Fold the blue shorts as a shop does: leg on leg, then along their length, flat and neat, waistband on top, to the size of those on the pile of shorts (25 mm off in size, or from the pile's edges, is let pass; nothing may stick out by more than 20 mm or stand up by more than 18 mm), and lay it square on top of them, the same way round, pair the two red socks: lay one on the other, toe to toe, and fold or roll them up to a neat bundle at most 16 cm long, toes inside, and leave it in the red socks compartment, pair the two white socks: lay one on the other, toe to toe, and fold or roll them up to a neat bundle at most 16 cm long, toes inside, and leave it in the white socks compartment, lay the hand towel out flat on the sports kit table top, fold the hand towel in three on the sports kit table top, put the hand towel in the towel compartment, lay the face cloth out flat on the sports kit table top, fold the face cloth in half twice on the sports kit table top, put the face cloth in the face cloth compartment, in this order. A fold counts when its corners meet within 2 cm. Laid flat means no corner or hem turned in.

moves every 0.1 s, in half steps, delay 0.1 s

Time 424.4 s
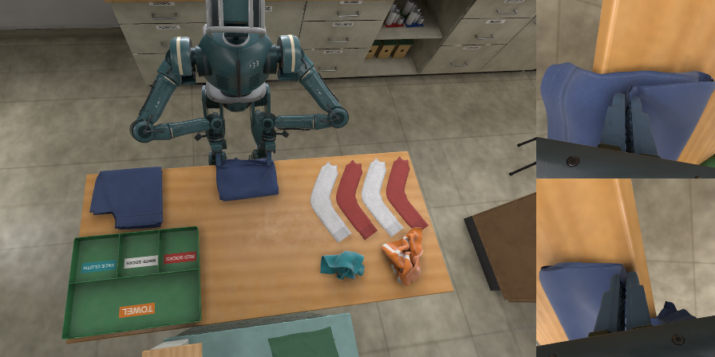C567 R468827401507582444490557582004e398759403 L527825404507583444510444418004e596759430

R500500500
hold
hold
R500502500500500500500
R500500500
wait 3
R500500500500500500515 L500502500500498500512
R500500500500500500512
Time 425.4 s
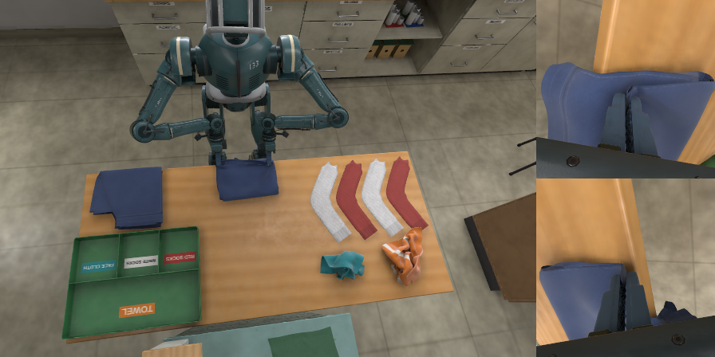C567 R468827400507582444490557582004e398759403 L527825404507583444510444418004e596759430

L500500500
R500500500
hold
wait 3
R497492516 L499490518e496494494
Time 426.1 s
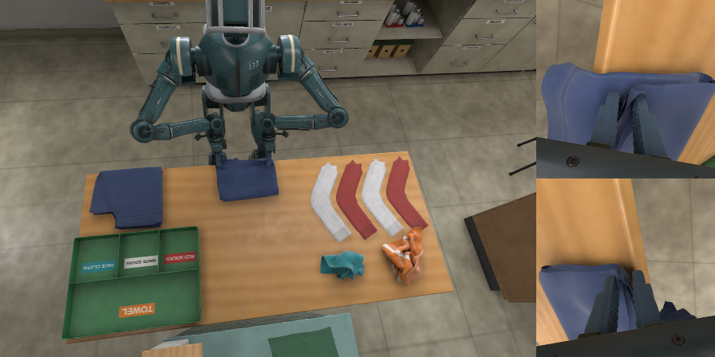C567 R468827401507582444490557582016e398759403 L527826404507583444510444418016e596760430

R494480532502502500500e506492494 L496478534e495488488
R496464528510502501500e505474488 L496462528508502501500e501474490
R501448512518500503500 L501450512516500501500e514460495
R505440490526500506500 L506444494524500502500e520446499
